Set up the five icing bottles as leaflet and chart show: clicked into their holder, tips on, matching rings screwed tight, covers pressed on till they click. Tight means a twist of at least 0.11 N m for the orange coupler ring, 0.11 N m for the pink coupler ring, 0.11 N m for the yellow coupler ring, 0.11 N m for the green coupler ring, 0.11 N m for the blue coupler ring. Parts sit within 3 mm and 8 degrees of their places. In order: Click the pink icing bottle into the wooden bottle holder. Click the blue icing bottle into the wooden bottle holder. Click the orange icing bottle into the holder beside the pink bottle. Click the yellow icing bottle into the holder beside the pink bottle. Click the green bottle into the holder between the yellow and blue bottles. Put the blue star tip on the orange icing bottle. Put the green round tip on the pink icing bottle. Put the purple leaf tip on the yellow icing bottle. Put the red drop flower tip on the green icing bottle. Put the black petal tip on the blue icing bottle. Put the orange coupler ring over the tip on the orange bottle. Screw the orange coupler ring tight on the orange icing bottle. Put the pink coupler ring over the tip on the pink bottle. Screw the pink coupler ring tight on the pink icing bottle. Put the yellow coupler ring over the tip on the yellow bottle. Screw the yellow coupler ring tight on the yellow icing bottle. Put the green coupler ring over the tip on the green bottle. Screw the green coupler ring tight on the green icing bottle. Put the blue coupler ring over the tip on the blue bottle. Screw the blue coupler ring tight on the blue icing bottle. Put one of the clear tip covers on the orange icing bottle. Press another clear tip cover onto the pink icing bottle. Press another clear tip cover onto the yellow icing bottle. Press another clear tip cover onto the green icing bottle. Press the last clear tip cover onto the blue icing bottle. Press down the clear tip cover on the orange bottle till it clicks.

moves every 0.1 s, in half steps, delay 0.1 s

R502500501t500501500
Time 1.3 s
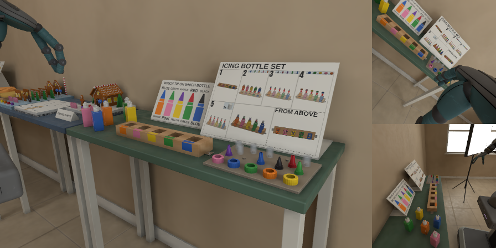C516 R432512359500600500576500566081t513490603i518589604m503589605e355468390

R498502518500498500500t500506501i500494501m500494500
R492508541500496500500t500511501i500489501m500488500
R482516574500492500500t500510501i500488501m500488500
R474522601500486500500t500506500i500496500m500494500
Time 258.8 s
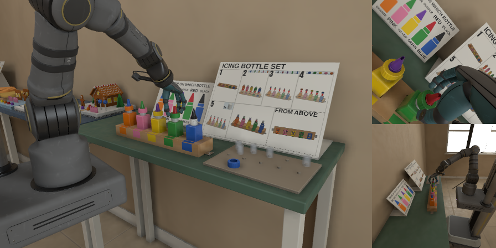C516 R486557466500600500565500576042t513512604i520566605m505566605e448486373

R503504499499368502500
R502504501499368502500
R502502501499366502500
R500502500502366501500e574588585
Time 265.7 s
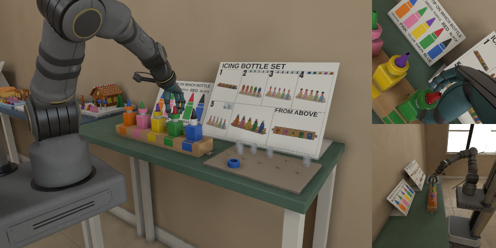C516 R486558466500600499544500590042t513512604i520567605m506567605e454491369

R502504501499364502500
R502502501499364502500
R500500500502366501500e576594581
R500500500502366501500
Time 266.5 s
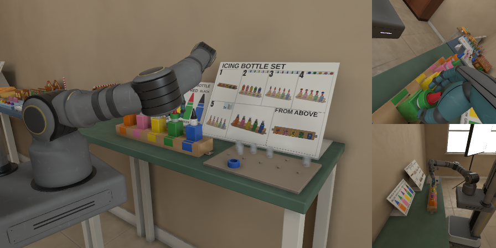C516 R486559466500600500409500543038t513514604i520564605m506565605e483527386

R500496500500414500500t500504500i500495500m500496500
R501498498498448499500m500496500
R501500498t500498500i500495500m500496500
R503502499i500501500m500496500
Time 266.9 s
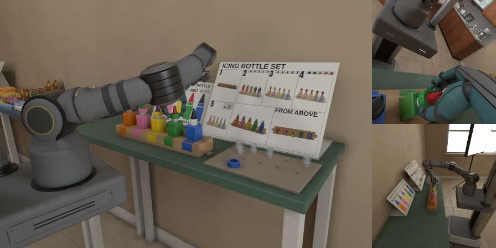C516 R486559466499600500401499487030t513518604i520559605m506560605e484525401

R503504499498504499500t500503500i499499500m499500500
R501502498500526500500t501511498i499496499m500498499
R500502500500552500500t501514498i499494499m500497499
R501500498501586498500t501509499i499495499
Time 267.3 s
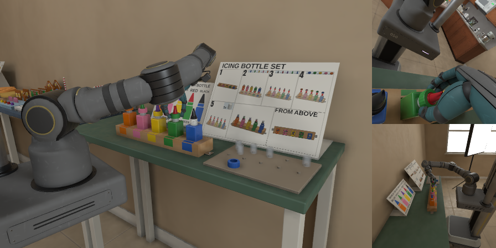C516 R486560466500600499401500488028t513518604i520559605m505559605e484525401

R501500498501610498500t501509498i499494498m500495498e488486399
R501498498501624498500t501511497i499493498m499494498
R501498498502628501500t502513497i499492498
R500498500502630501500t502515496m500493498
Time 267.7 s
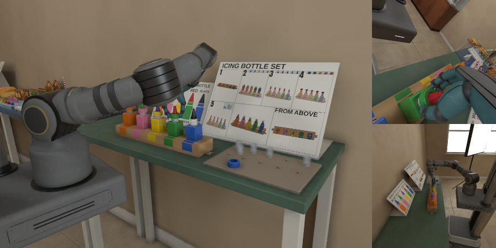C516 R486560466501600499410501544027t512519604i520558605m505558604e482522386

R500498500502630501500e434434404
R500498500503630499500i499492498
R500498500503630499500t502514497
R500498500503630499500
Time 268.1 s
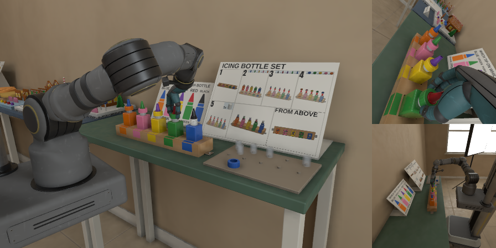C516 R486560466500600499466501594026t512520604i520558605m506558604e472512369

R500498500501630498500
R500498500501628498500
R500498500501628498500
R499506502502628501500e350422636
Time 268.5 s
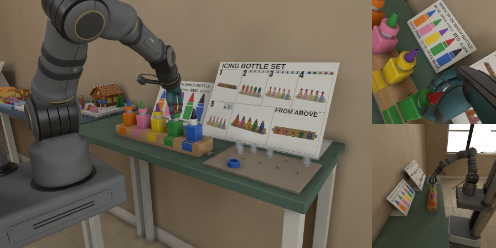C516 R486559466501600499541501591026t512519604i520558605m506558605e448485374

R499512502501630503500e410462615
R502510501501630503500e459486598
R504500501501630498500
R503498499499630497500
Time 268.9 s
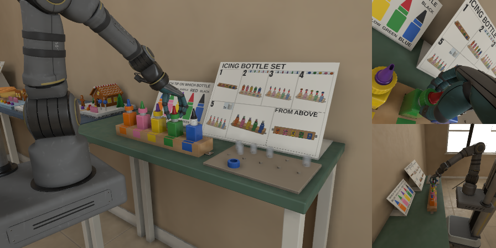C516 R486560466499600499593502538026t512519604i520558605m506558604e428475395

R501498498499630497500
R500498500499630497500
R502498501499626497500
R501500503498612499500
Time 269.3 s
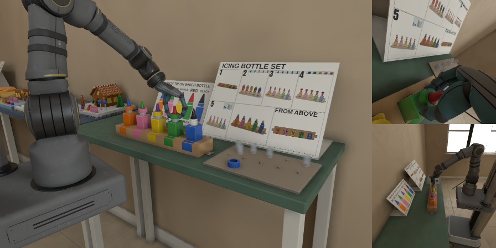C516 R486560465500600500593500463026t512519604i520558605m506558604e419477417

R502500501500596500500
R500500500500582500500e512546573
R501500498500578500500t504515496
R501500498499578502500t505513497i499494499m499494498
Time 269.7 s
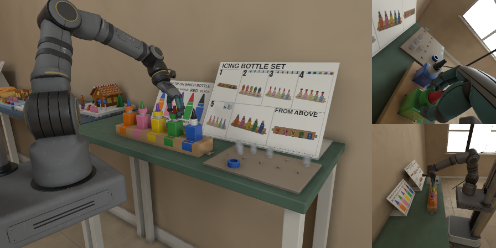C516 R486560466501600500554499416026t510519604i521558605m506558605e416486436

R501500498500574500500t507515497i498493499m499493498
R501500498500552500500
Rt506515496
hold
